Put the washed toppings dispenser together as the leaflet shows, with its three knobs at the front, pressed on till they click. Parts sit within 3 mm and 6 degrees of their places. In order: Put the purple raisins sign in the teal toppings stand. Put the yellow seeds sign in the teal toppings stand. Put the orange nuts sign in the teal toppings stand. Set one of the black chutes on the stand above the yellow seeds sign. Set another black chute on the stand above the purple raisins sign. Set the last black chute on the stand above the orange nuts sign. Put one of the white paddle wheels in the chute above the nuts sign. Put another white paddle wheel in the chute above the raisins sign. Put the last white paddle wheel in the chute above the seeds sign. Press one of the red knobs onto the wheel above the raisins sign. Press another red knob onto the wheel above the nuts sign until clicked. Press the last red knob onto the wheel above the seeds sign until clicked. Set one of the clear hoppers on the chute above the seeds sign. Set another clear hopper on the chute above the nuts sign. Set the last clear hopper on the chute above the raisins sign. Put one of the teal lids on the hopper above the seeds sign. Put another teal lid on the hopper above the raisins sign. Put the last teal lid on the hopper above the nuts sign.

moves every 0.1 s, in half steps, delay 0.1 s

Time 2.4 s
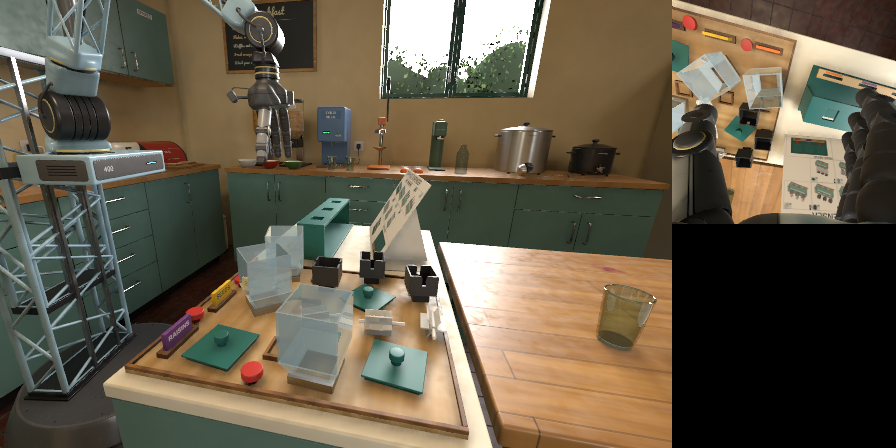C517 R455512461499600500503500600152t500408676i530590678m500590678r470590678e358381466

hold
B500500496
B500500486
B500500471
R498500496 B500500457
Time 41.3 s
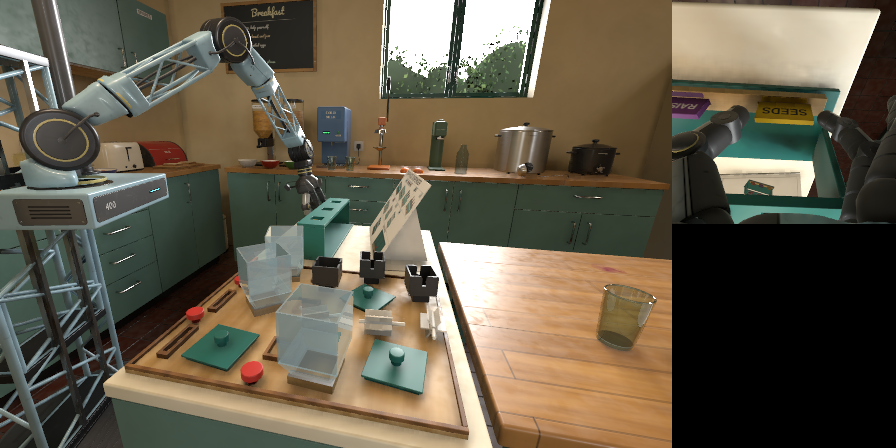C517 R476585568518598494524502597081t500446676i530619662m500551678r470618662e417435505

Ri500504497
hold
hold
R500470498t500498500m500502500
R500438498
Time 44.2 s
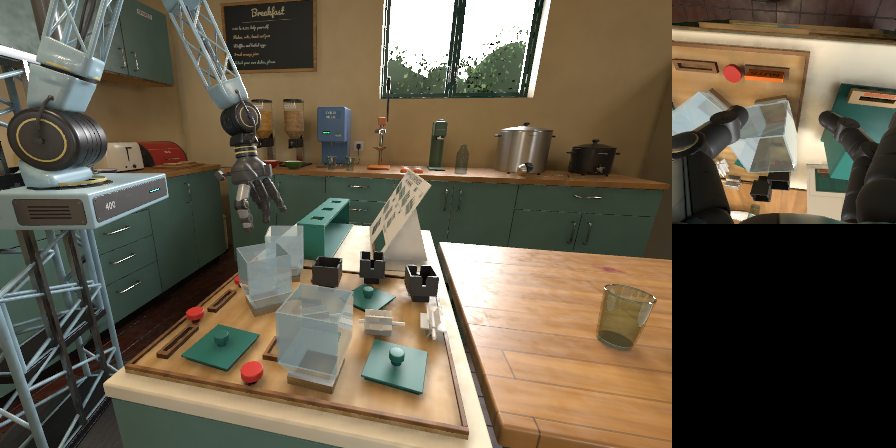C517 R442561458512599488521509597084t500445676i530625657m500553678r470624657e385389447

R490578471496500502500
R495570488
R498542496
hold
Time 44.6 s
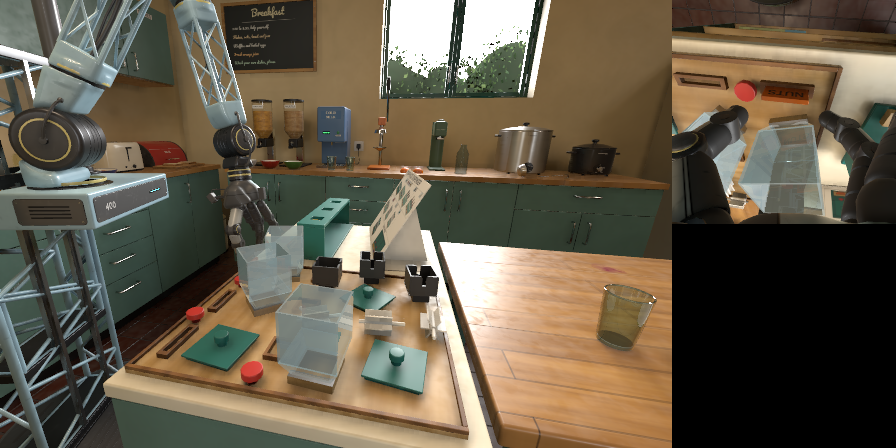C517 R439575450511599487521510597084t500445676i530625657m500553678r470624657e398396454

hold
hold
hold
hold
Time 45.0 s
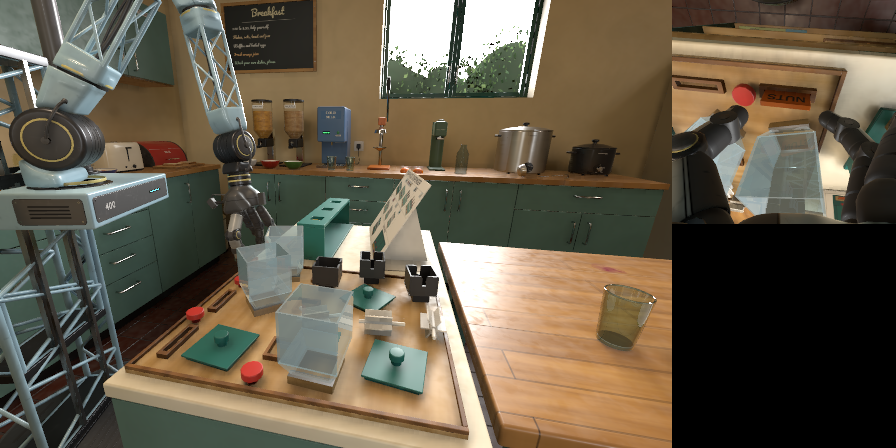C517 R439577449511598487521511597084t500445676i530625657m500553678r470624657e400398457

R500500500
R502502502
hold
R500500502
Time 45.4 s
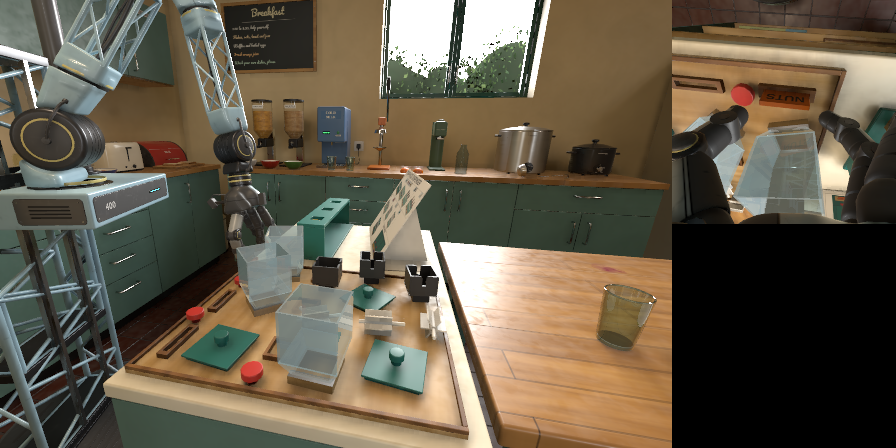C517 R439578450511598487521511597084t500445676i530625657m500553678r470624657e400398458

hold
hold
hold
R500516496
R500530496
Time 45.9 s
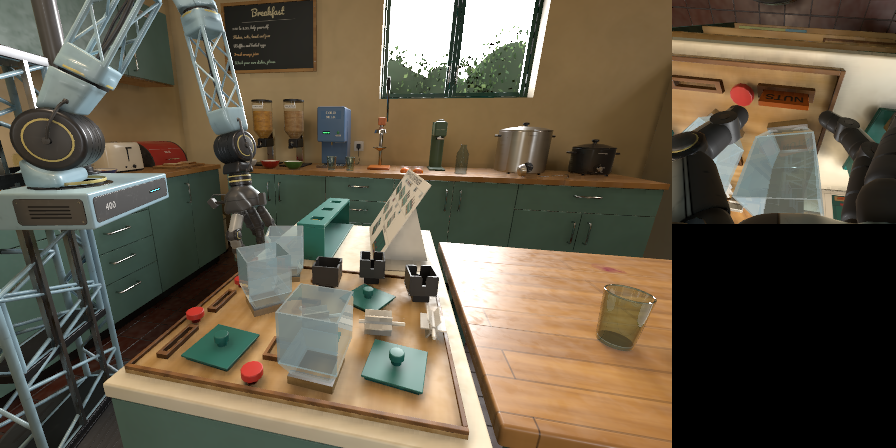C517 R439578450511598487521511597084t500445676i530625657m500553678r470624657e401399459

R500540496
R498534498
R496520498
hold
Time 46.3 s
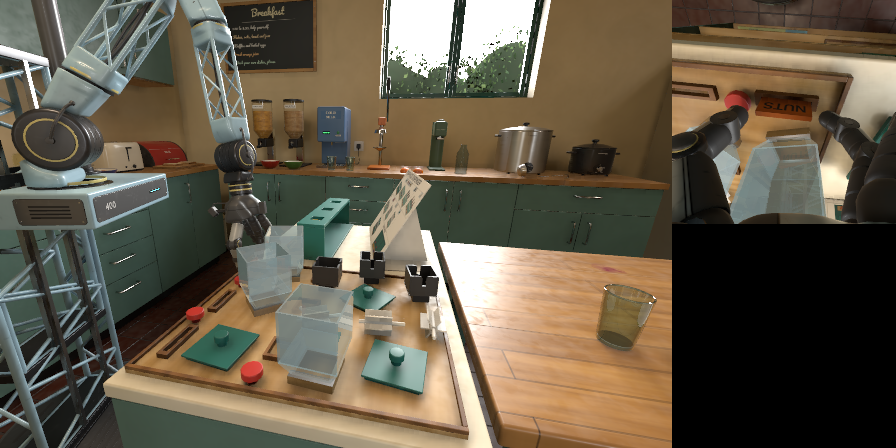C517 R439584449511599487521511597084t500445676i530625657m500553678r470624657e406403466

R500500500
R500500500500498500500
hold
hold
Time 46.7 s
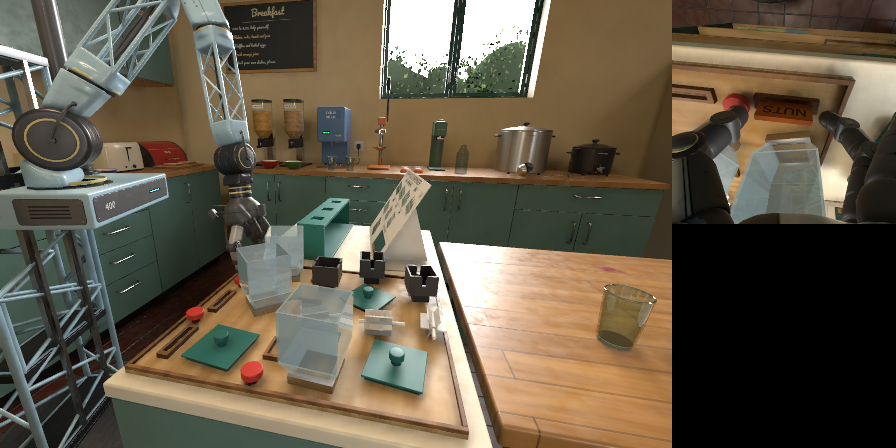C517 R439585449511598487521511597084t500445676i530625657m500553678r470624657e406404468

Rt500504500m500496500
Rt500507500m500493500
Rt500510500m500490500
Rt500512500m500489500
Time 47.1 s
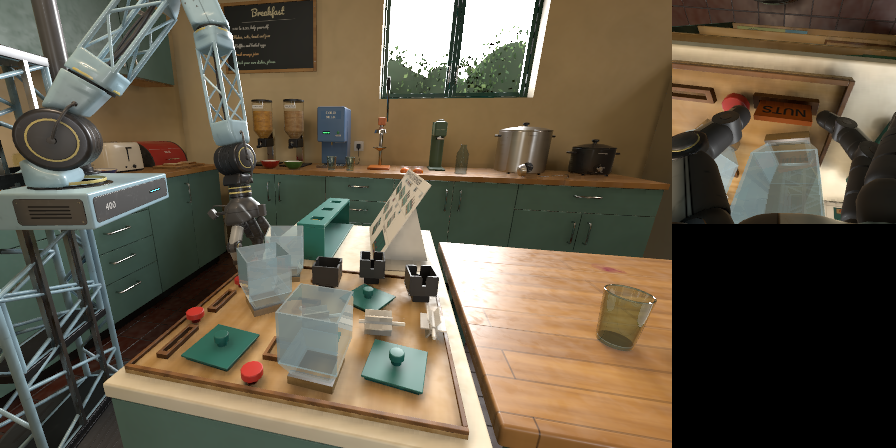C517 R439585449511598487520511597076t500449676i530625657m500548678r470624657e406404468

Rt500501500m500498500
Rt500504499i500498501m500493499r500499501
Rt500508499i500495505m500486498r500495504
Rt500512498i500493506m500481497r500492507
